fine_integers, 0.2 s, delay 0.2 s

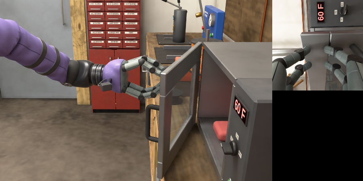R 558 446 1186, 98 -19 0, 0 0 -100, 26, tips 18 -21 147, 18 21 146, -18 21 146, -18 -21 146. Camera 504 -306 1456, -1 93 -37, 100 1 0
55789,44606,118624,-11089,13500,-13524,2642,1842,-2134,14663,1842,2109,14636,-1842,2105,14637,-1842,-2109,14636

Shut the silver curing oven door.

58755,43095,118571,-11336,13153,-13171,2680,1842,-2194,14638,1842,2140,14646,-1842,2140,14646,-1842,-2144,14645
